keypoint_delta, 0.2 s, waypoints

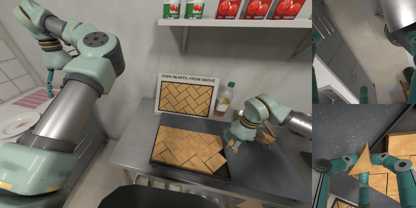R 366 490 298, 1 100 1, -100 1 8, 24, tips 0 -20 146, 17 10 146, -18 10 146. L -364 248 430, 0 100 0, 99 0 -14, 142, tips 0 82 147, 71 -41 147, -71 -41 147. Base. Camera 627, 0 63 78, 100 0 0

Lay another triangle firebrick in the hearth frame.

R476502484482501497512501501t500508496i492494496m509494496 L500500500500500500500500500 B500500500
